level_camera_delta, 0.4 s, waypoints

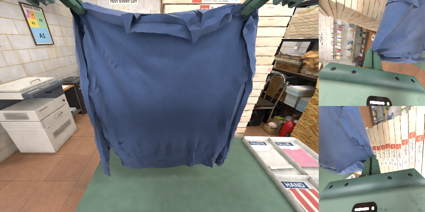R 216 -71 392, -21 46 86, 0 -88 47, 4. L -196 -72 388, 21 46 86, 0 88 -47, 3. Base. Head 0 27. Camera 1504, 0 46 89, 100 0 0

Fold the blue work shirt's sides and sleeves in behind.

R500500500500500500498 L500500500500500500498 B500500500
